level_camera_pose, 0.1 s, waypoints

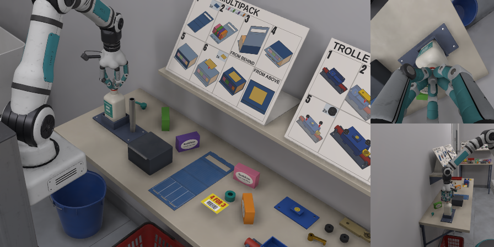R -227 1056 1661, 0 100 0, 72 0 69, 16, tips 0 -15 146, 15 -4 147, 10 13 147, -9 14 147, -15 -4 147. Base. Camera 1238, 2 59 80, 100 -4 0
R443764665500600500572500569016t500500500i500500500m500500500r500500500l500500500 B500500500

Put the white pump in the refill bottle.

R443762665501600501572499569030t500491500i508497500m505507500r495506500l492496500
